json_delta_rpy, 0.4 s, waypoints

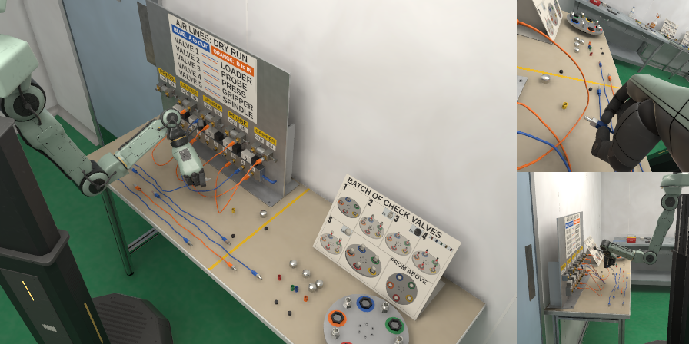R 379 -374 122, 9 -16 -98, -83 -56 2, 0, tips 22 43 128, 24 68 131, 8 53 76, -13 51 67. Base. Camera -844 -903 1464, 69 18 -70, 25 -97 0

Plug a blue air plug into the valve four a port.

{"arm": {"position": {"x": 69.0, "y": 16.2, "z": 73.1}, "rotation": {"roll": -0.8, "pitch": 0.2, "yaw": 17.7}, "grip": 0.01, "thumb": {"thumb_x": 3.3, "thumb_y": 17.1, "thumb_z": -9.2}, "index": {"index_x": 3.0, "index_y": -15.6, "index_z": -9.4}, "middle": {"middle_x": 0.0, "middle_y": 0.0, "middle_z": -0.1}, "ring": {"ring_x": 0.0, "ring_y": 0.0, "ring_z": -0.1}}}
